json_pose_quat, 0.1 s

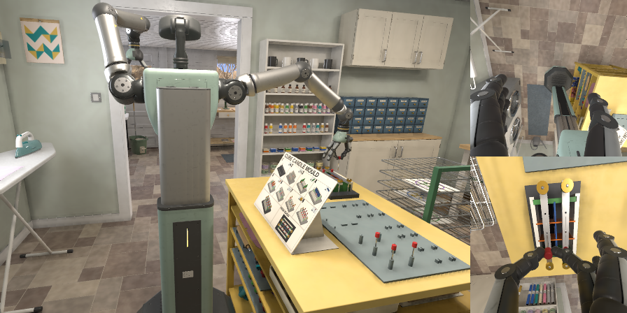R 95 -862 1034, 0 1 -100, 2 100 1, 8, tips 0 -15 144, 23 78 145, 0 11 146, -23 82 144. L 504 222 1436, 0 0 -100, 0 -100 0, 126, tips 0 76 145, 23 -74 147, 0 -74 147, -23 -74 147. Base. Camera -1227 66 1432, 94 -23 -26, -24 -97 3
{"right": {"position": [0.095, -0.862, 1.034], "rotation": [0.002, 0.008, 1.000, 0.004], "gripper": 0.008, "thumb": [0.000, -0.015, 0.144], "index": [0.023, 0.078, 0.145], "middle": [0.000, 0.011, 0.146], "ring": [-0.023, 0.082, 0.144]}, "left": {"position": [0.504, 0.222, 1.436], "rotation": [0.001, -1.000, 0.000, 0.000], "gripper": 0.126, "thumb": [0.000, 0.076, 0.145], "index": [0.023, -0.074, 0.147], "middle": [0.000, -0.074, 0.147], "ring": [-0.023, -0.074, 0.147]}, "base": [0.000, 0.000, 0.000]}

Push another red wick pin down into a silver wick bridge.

{"right": {"position": [0.097, -0.865, 1.025], "rotation": [0.003, 0.008, 1.000, 0.001], "gripper": 0.000, "thumb": [0.000, -0.005, 0.140], "middle": [0.000, -0.005, 0.139], "ring": [-0.023, 0.081, 0.144]}}
